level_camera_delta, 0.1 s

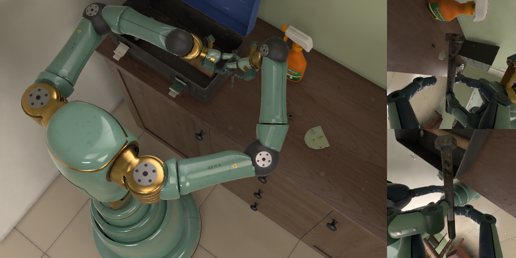R 31 1091 569, -57 82 9, 81 58 -12, 3, tips 0 -8 84, 0 5 84. L 40 1087 587, 81 58 -13, 59 -81 2, 35, tips 0 23 85, 0 -23 85. Camera 1337, -6 93 36, 100 6 0

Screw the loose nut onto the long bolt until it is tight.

R500500500500500500497t500512492i500480480 L501502500500500499499t500500500i500500500
